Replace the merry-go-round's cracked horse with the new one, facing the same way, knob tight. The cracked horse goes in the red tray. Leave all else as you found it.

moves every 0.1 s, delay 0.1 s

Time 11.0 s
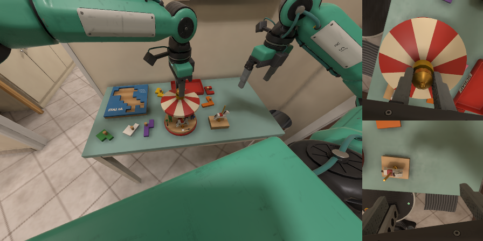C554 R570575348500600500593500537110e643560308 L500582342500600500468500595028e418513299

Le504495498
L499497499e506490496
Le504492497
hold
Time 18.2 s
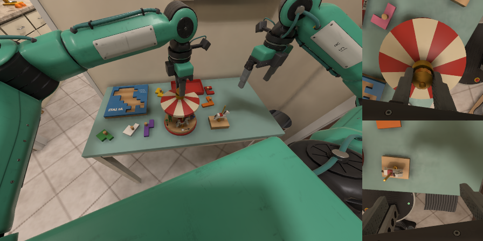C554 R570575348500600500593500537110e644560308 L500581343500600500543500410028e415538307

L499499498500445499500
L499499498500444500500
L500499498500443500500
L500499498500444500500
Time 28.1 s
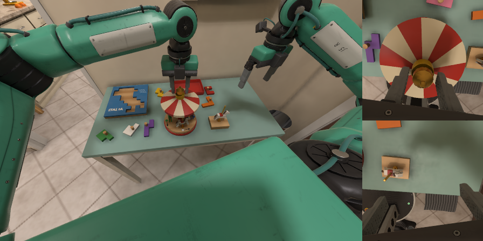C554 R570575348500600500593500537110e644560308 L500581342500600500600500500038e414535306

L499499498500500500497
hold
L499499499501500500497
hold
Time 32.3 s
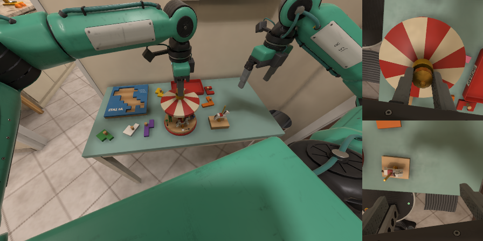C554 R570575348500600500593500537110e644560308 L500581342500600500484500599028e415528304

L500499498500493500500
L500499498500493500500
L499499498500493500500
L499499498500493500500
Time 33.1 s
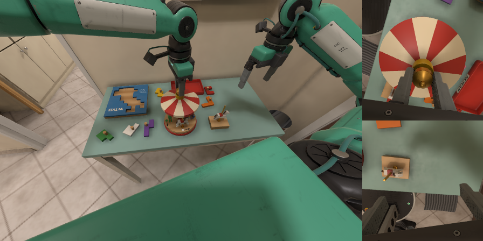C554 R570575348500600500593500537110e643560308 L499581342500600501466499594028e419509297

hold
L499498498e504495498
L499497498e505492496
Le504495498
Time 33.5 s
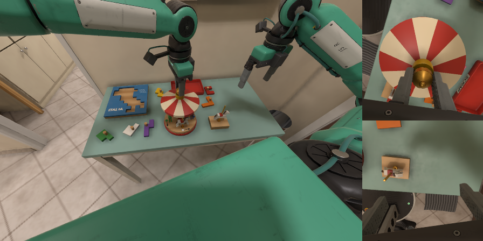C554 R570575348500600500593500537110e644560308 L500581342500600500466500594028e420507296

hold
hold
hold
L499499498500500500516
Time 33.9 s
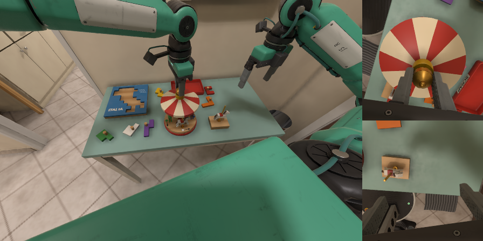C554 R570575348500600500593500537110e644560308 L500581342500600500466500594028e420507296

hold
hold
L500499499
hold
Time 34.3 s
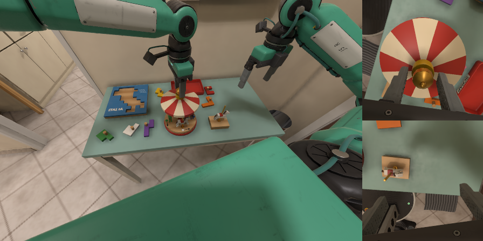C554 R570575348500600500593500537110e644560308 L500581342500600500466500594044e420507296

hold
hold
L499499499500504500500
L499499499500525500500
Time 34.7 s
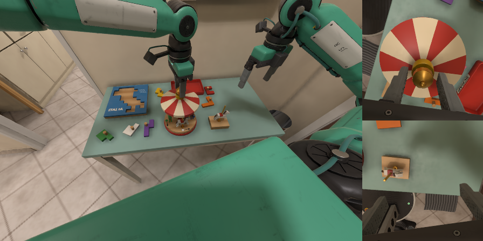C554 R570575348500600500593500537110e644560308 L500581342500600500468500595044e420507296

L500500499500547500500
L500500499500558500500
L500499499500560500500
L499499499500560500500
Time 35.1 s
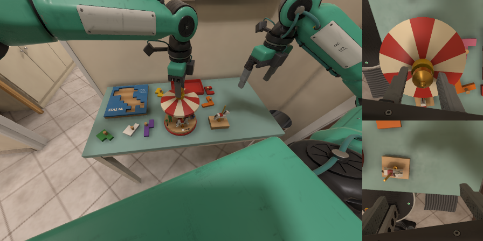C554 R570575348500600500593500537110e644560308 L500581342500600500544500590044e417516300

L499499498500560500500
L500500498500560500500
L500500499501561501500
L499499499501561501500
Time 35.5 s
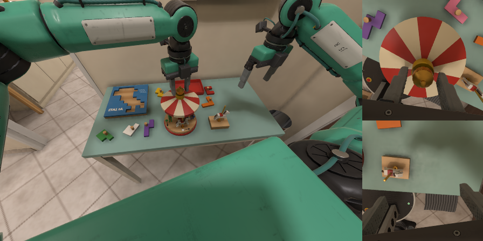C554 R570575348500600500593500537110e644560308 L500581342499600501598500521044e415525303

L499499499500560500500
L500499499500560500500
L500499499500560501500
L500499498500560501500
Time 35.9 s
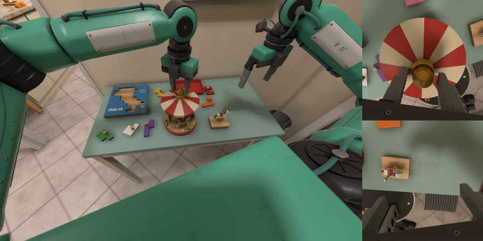C554 R570575348500600500593500537110e644560308 L500581342500600501577501437044e414533305

L499500498500556501500
L499499499500535500500
L500499499500513500500
hold
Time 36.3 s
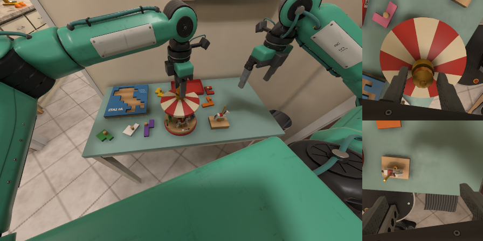C554 R570575348500600500593500537110e644560308 L500581342500600501534501406044e414537306

hold
hold
L499499499500500500497
hold
L499499498500500500497
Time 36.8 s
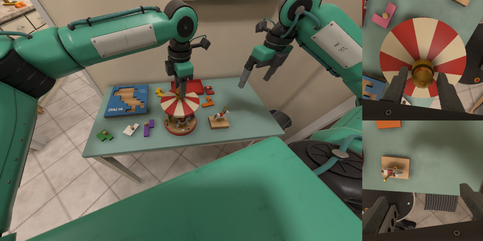C554 R570575348500600500593500537110e644560308 L500581342500600501534501406041e414536306

hold
L499499499501500500497
hold
L500499499500500500497
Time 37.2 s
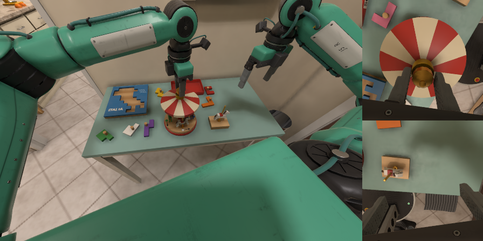C554 R570575348500600500593500537110e644560308 L500581342500600501534501406035e414536306

hold
L500499498500500500497
hold
L499499499500500500497
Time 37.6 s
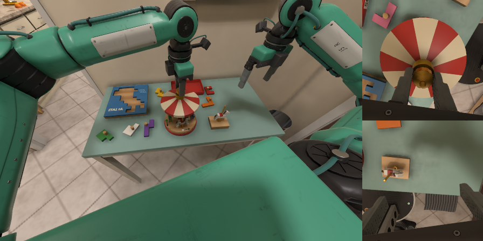C554 R570575348500600500593500537110e644560308 L500581342499600501534501406029e415536306

hold
hold
hold
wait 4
L499499499500488499500
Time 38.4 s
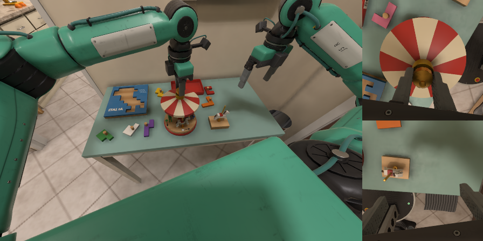C554 R570575348500600500593500537110e644560308 L500581342499600501534501406028e415536306

L499499499500465499500
L499499498500449500500
L499499498500444500500
L500499498501444500500
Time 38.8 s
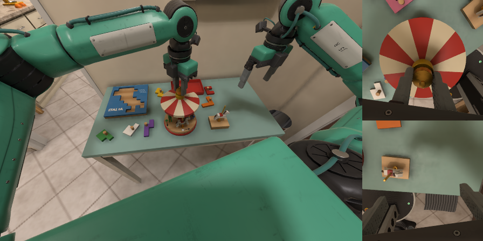C554 R570575348500600500593500537110e644560308 L500581342500600501584501445028e414535306

L500499498500444500500
L500499498500443499500
L500499498500443499500
L499499499500444500500
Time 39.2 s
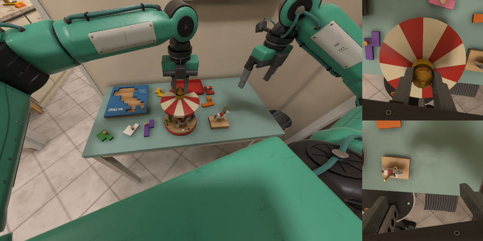C554 R570575348500600500593500537110e644560308 L500581342499600501597500526028e415532305

L499499499500444500500
L500499499501444499500
L500499499501444499500
L499499498500444499500
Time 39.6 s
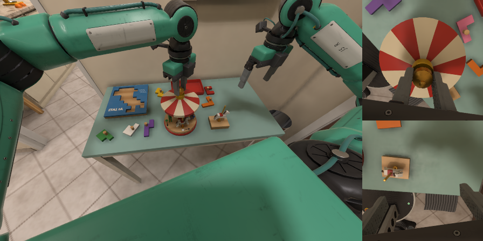C554 R570575348500600500593500537110e644560308 L500581342500600500546500589028e415528304

L499499498500446500500
L500499498500462500500
L500499499500480500500
L500499499500488500500
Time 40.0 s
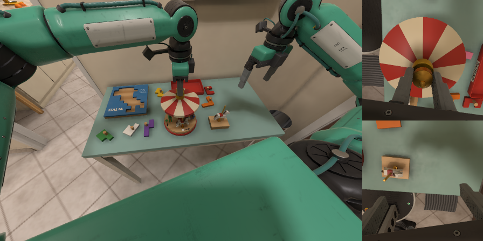C554 R570575348500600500593500537110e644560308 L500581342500600500491500600028e415526303

L500499499500489500500
L500499498500490499500
L500499498500490499500
L500499498500490500500
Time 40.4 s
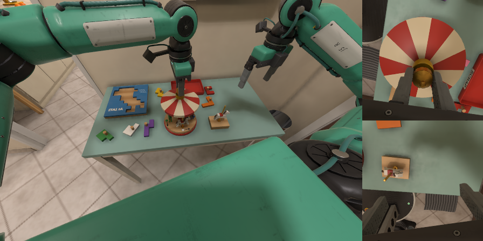C554 R570575348500600500593500537110e644560308 L500581342500600500475500597028e415525303

L499499499500491500500
L499498499501494500500
hold
hold
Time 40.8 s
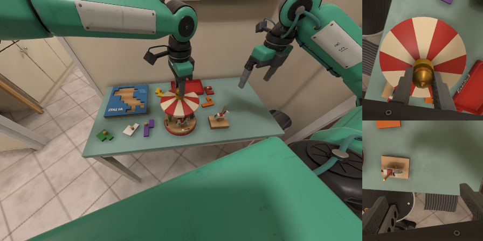C554 R570575348500600500593500537110e643560308 L500581342500600500466500594028e419510298

hold
Le505494498
L500497499e506491496
Le505494498
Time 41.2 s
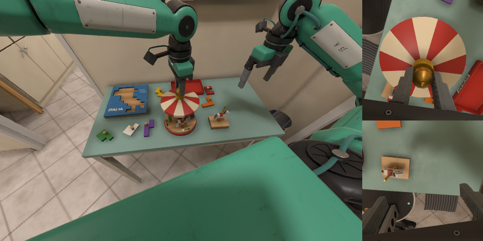C554 R570575348500600500593500537110e644560308 L500581342500600500466500594028e420508297

hold
hold
hold
L500499498500500500516
hold
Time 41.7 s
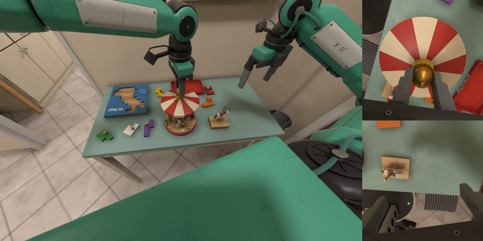C554 R570575348500600500593500537110e644560308 L500581342500600500467500594032e420507296

hold
hold
hold
L499499499500513500500
L499499499500537500500
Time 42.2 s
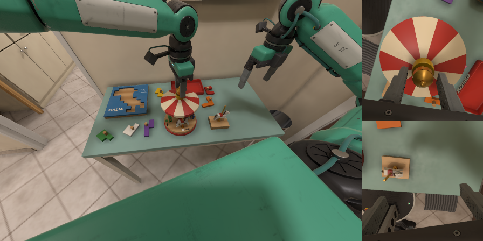C554 R570575348500600500593500537110e644560308 L500581342500600500469500595044e420508297

L499499499500554500500
L499500499500560500500
L499500499500561500500
L499499498500560501500
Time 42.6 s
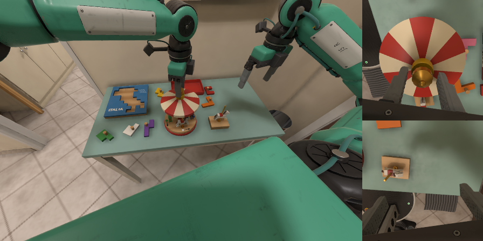C554 R570575348500600500593500537110e644560308 L500581342500600500545500589044e416518301

L499499498501560501500
L500499498500561500500
L499499499500560500500
L499499499500560500500
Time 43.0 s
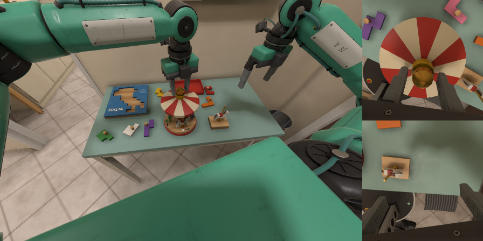C554 R570575348500600500593500537110e644560308 L500581342500600500598500520044e415527304

L500499499500560501500
L500499498500560501500
L500499498500560500500
L499500499500560500500
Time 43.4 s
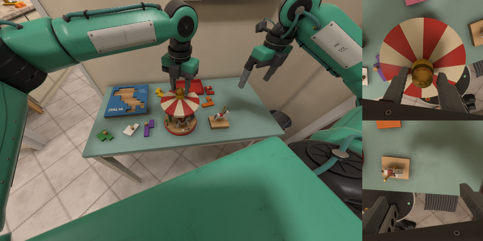C554 R570575348500600500593500537110e644560308 L500581342500600501577501437044e414534306

L499499499500547501500
L500499498501523500500
L500499498501506500500
hold
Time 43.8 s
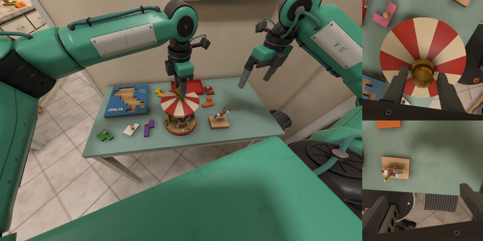C554 R570575348500600500593500537110e644560308 L500581342500600501533501406044e414537306

hold
L500499499
hold
hold
hold
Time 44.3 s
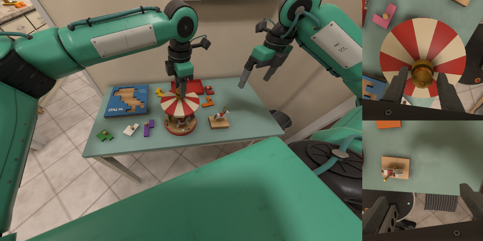C554 R570575348500600500593500537110e644560308 L500581342500600501534501406044e414537306

L499499499500500500497
hold
L499499499500500500497
L500499498
L500499498500500500497
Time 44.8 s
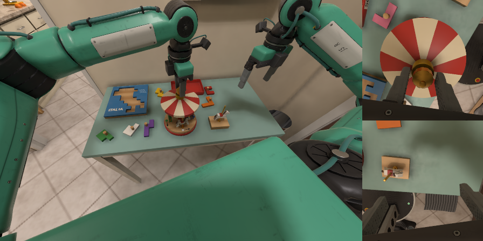C554 R570575348500600500593500537110e644560308 L500581342500600501534501406039e415537306

hold
L499499499500500500497
hold
L499499499500500500497
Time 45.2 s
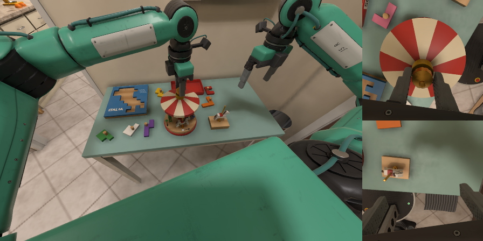C554 R570575348500600500593500537110e644560308 L500581342500600501534501406033e415537307

hold
L500499498500500500497
hold
hold
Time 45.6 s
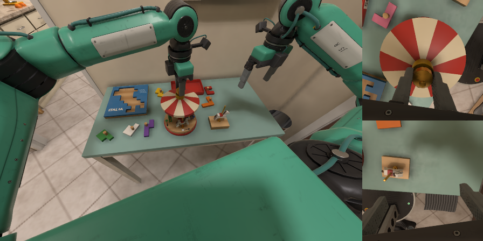C554 R570575348500600500593500537110e644560308 L500581342499600501534501406028e415537307

L500499499500500500497
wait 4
L500499499500488499500
L499499499501466499500
L499499499501450500500
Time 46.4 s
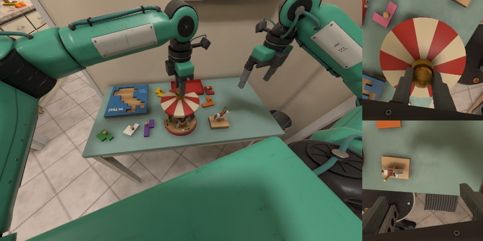C554 R570575348500600500593500537110e644560308 L500581342500600501546501411028e415536306

L499499499500444500500
L499499499500443499500
L499499499500444499500
L499499499500443499500
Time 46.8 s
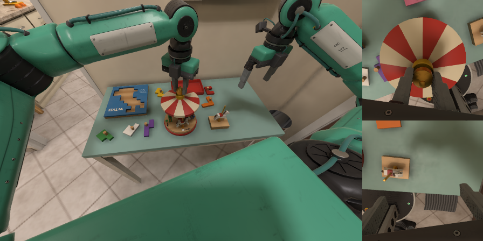C554 R570575348500600500593500537110e644560308 L500581342499600501596501473028e415534306

L499499499500443500500
L500499498500444500500
L500499498501444499500
L500499498501444499500
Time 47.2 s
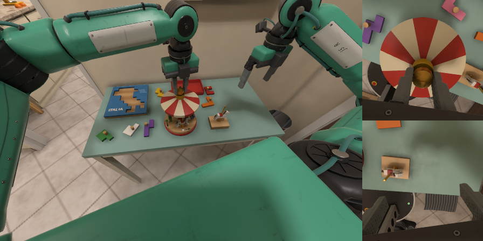C554 R570575348500600500593500537110e644560308 L500581342499600500584501554028e415531305

L500499498500444500500
L500499499500444499500
L500499499500446499500
L499499499500462500500
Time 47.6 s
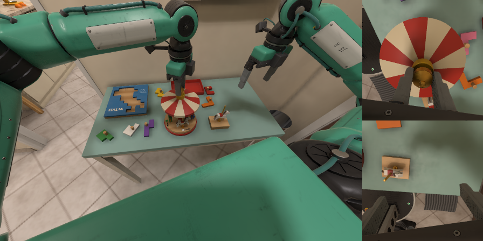C554 R570575348500600500593500537110e644560308 L500581342500600500517500599028e415527304

L500499499501480500500
L500499499501488500500
L499499499500489500500
L500499498500490500500
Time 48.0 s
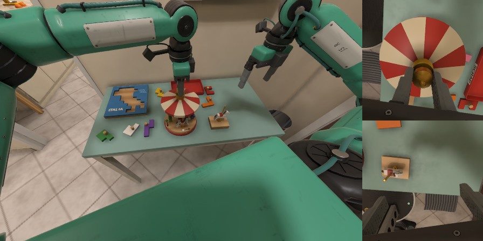C554 R570575348500600500593500537110e644560308 L500581342500600500485500599028e415526304

L500499498500490500500
L500499498500490500500
L500499498500491500500
L499499499501494500500
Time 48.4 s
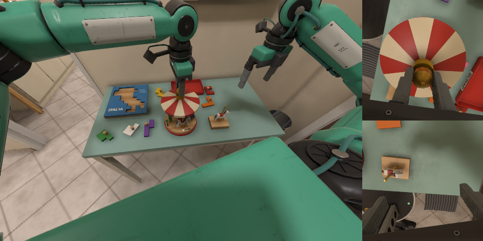C554 R570575348500600500593500537110e644560307 L500581342500600500470500595028e419513299

L499499499
hold
hold
L499498499e504494498
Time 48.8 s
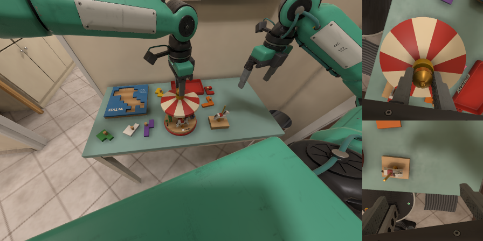C554 R570575348500600500593500537110e644560308 L500581342500600500467500594028e419510297

L499497499e506491496
Le504495498
hold
hold
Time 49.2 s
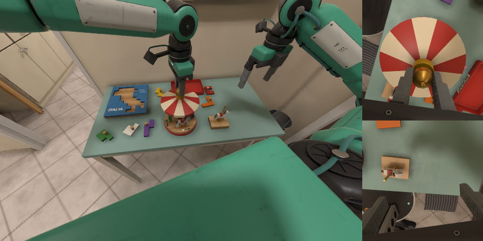C554 R570575348500600500593500537110e643560308 L500581342500600500467500594028e420507296

hold
L499499498500500500516
hold
hold
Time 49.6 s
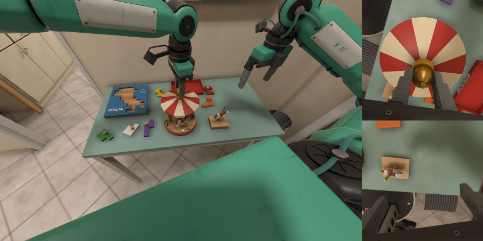C554 R570575348500600500593500537110e644560308 L500581342500600500467500594044e420508296

hold
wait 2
L500499499500513500500
L500499499500537500500
L500500499500554500500
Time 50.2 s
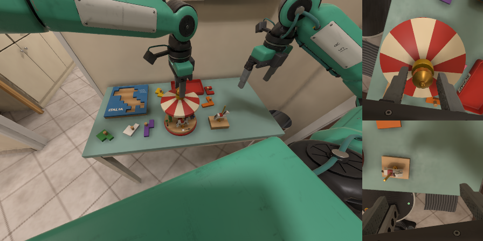C554 R570575348500600500593500537110e644560308 L500581342500600500481500598044e419511298

L500500499500560500500
L499499499500561500500
L499499498500560500500
L500499498501559501500
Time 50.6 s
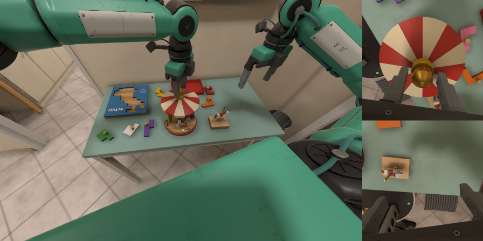C554 R570575348500600500593500537110e644560308 L500581342500600500564500577044e416521302

L500499499501560501500
L499499499500560500500
L499499499500560500500
L499499499500561501500
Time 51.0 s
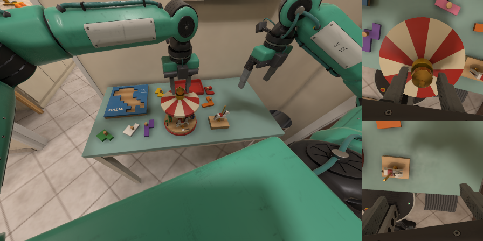C554 R570575348500600500593500537110e644560308 L500581342500600501600500499044e414529304

L500499498500561501500
L500499499500560501500
L500500499500560500500
L500499498500547500500
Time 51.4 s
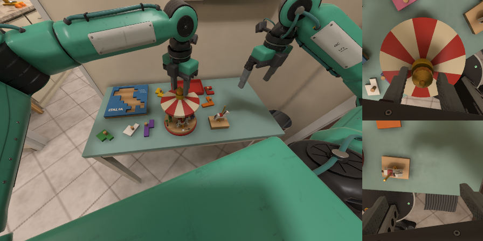C554 R570575348500600500593500537110e644560308 L500580342500600501561501421044e414536306

L499499498500523500500
hold
hold
hold
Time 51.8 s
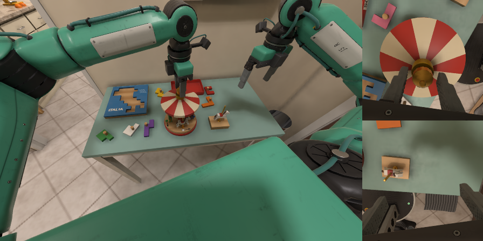C554 R570575348500600500593500537110e644560308 L500581342500600501533501406044e414537306

hold
L500499499501500500497
hold
L500499499500500500500
L499499498500500500497
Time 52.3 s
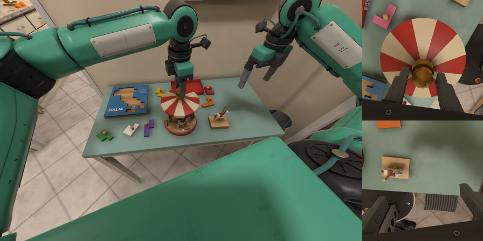C554 R570575348500600500593500537110e644560308 L500581342500600501533501406041e414537306

hold
L499499499500500500497
hold
L500500499500500500497
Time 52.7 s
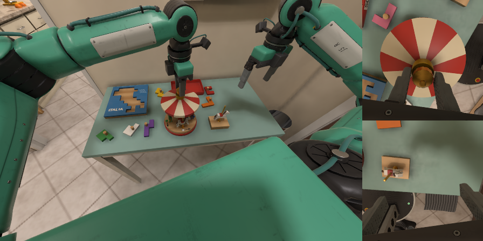C554 R570575348500600500593500537110e644560308 L500581342500600501533501406035e414537306

hold
L499499498500500500497
hold
L499499499500500500497
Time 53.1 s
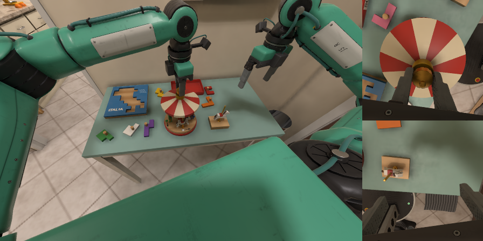C554 R570575348500600500593500537110e644560308 L500581342500600501533501406028e414537306

hold
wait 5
L500499499500487500500
L500499499500465500500
L500499499501450500500
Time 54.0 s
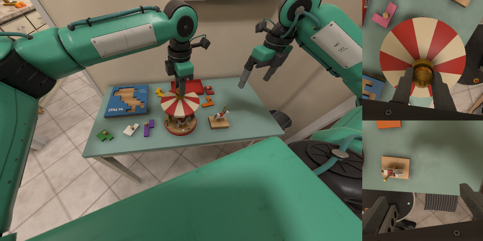C554 R570575348500600500593500537110e644560308 L500581342500600501546501411028e415536306

L500499498501444499500
L500499498500444499500
L500499498500444499500
L500499498500444500500
